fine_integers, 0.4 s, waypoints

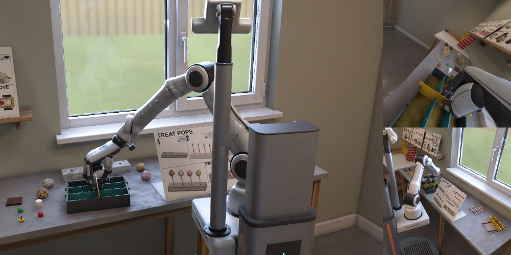R 419 532 70, -1 10 -99, -3 99 10, 0, tips 21 57 176, 33 76 178, 9 76 178, -15 61 79, -31 59 72. Base. Camera -1197 548 832, 92 -24 -30, -25 -97 2
41921,53247,6960,438,-31314,-1600,0,2084,5747,17592,3349,7613,17809,876,7641,17751,-1463,6083,7914,-3130,5923,7192,0,0,0

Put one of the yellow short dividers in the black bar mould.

42016,53263,6118,466,-31320,-1594,0,2239,7219,17089,3208,6952,17556,858,6965,17397,-1500,6132,7880,-3061,5914,7188,1,4,0
